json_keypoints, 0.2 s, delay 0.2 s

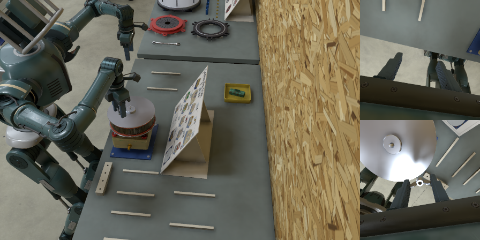R 393 -102 1072, 0 0 -100, 73 -69 0, 40. L 330 332 1052, 0 0 -100, 3 -100 0, 70. Base. Camera 769 -1126 2019, -10 72 -68, 99 12 -1
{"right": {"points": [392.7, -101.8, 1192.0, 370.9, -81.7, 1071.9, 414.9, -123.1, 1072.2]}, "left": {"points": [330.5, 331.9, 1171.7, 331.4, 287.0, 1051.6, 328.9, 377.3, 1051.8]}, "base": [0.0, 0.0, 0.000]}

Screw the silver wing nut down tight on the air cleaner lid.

{"right": {"points": [404.3, -53.5, 1193.3, 383.2, -39.4, 1073.3, 425.3, -67.2, 1073.2]}, "base": [0.0, 0.1, 0.000]}
